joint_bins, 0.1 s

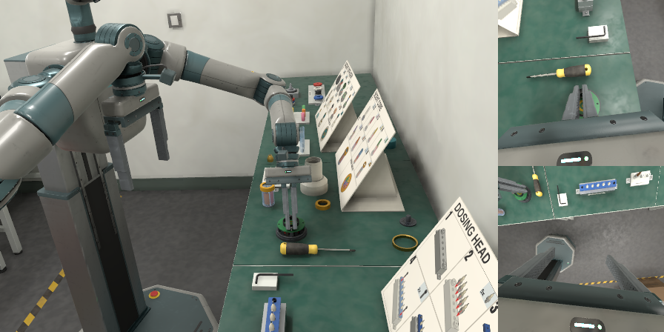R joints 85 61 -54 132 -69 115 -105, 414 -320 376, 0 0 -100, 0 -100 0, 128. L joints 63 31 -84 100 68 -57 -3, 613 17 51, 16 -46 -87, -94 -33 0, 8. Torso joints 767. Base. Camera 963 -1026 780, -37 82 -44, 93 37 -9

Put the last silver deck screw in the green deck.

128 128 128 128 128 128 128 255 128 128 128 128 128 128 128 46 128 128 128 128
